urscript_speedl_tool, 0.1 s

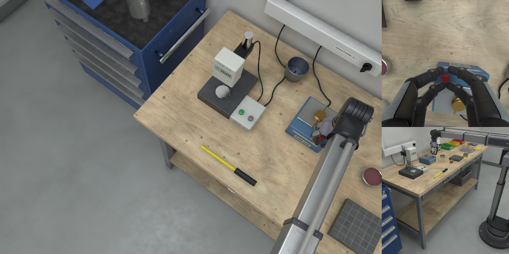R 473 1080 369, 0 100 0, -87 0 49, 6, tips 18 -10 146, 18 12 146, -18 8 147, -18 -7 147. Camera 2097, 0 93 36, 100 0 0

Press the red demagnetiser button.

speedl(in_tool([0.000, 0.000, 0.007, 0.00, 0.00, 0.00]), a=5)
rq_move(255)
set_thumb([0.000, 0.012, 0.000])
set_index([0.000, -0.011, 0.000])
set_middle([0.000, 0.000, 0.000])
set_ring([0.000, 0.000, 0.000])
